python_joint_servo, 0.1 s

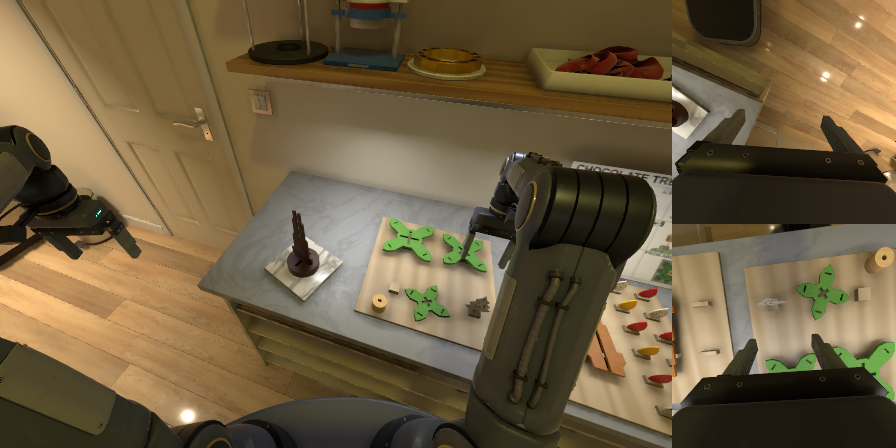R joints -11 35 -45 76 5 86 -7, 441 -378 1001, -28 12 -95, 37 93 0, 78. L joints 3 11 -26 78 -13 83 -28, 399 463 1103, 0 0 -100, 0 100 0, 110. Torso joints 505. Base. Camera 54 -1 1521, 70 -2 -71, -3 -100 0
right.servo_j([-0.186, 0.604, -0.794, 1.331, 0.082, 1.502, -0.123])
right.gripper.move(0.078)
left.servo_j([0.057, 0.186, -0.447, 1.364, -0.229, 1.444, -0.481])
left.gripper.move(0.110)
torso.move(0.505)
base.move(0.000, 0.000, 0.000)

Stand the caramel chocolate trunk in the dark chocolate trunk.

right.servo_j([-0.186, 0.606, -0.793, 1.330, 0.082, 1.503, -0.122])
left.servo_j([0.058, 0.188, -0.447, 1.363, -0.229, 1.444, -0.481])
base.move(-0.019, -0.059, 0.002)
